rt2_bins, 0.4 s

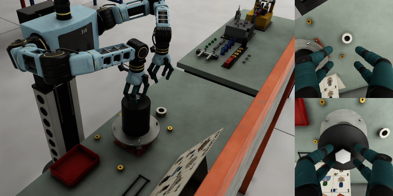R 440 -1 263, 0 0 -100, 1 100 0, 40, tips 19 -28 131, 19 28 131, -19 28 131, -19 -28 131. L 422 218 240, 0 0 -100, 43 90 0, 44, tips 19 30 131, 19 -30 131, -19 -31 131, -19 31 131. Base. Camera 971 -743 953, -43 67 -61, 83 56 3

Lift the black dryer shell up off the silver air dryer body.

0 129 128 128 128 128 128 164 128 128 128 128 128 128 128 128 128 128 128 128 129 127 129 127 127 128 153 128 128 128 128 128 128 128 128 128 128 128 128 128 128 128
